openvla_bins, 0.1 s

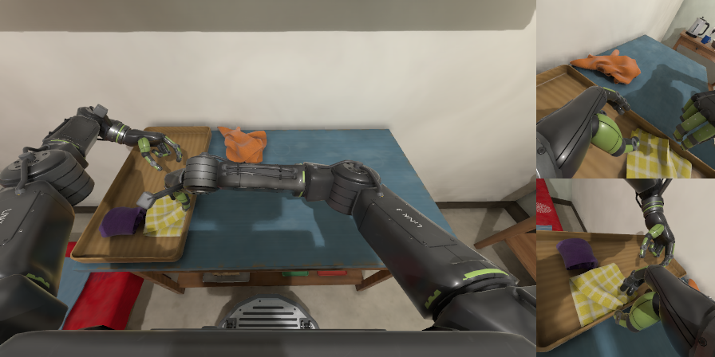R -246 65 558, -20 67 71, -67 -63 40, 35, tips 15 23 124, 24 74 125, 6 74 125, -10 40 66, -22 39 59. L -317 -52 633, 52 84 14, -65 50 -57, 50, tips 15 -15 124, 24 -79 125, 7 -79 125, -10 -40 66, -21 -39 60. Base. Head 0 51. Camera 1329, 0 -62 -78

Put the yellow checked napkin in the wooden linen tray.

123 130 133 122 134 134 84 128 128 128 128 128 128 128 129 128 128 128 128 128 128 128 128 128 128 128 128 128 132 128 128 128 128 128 128 128 128 128 128 128 128 128 128 128 128 128 128 128 128
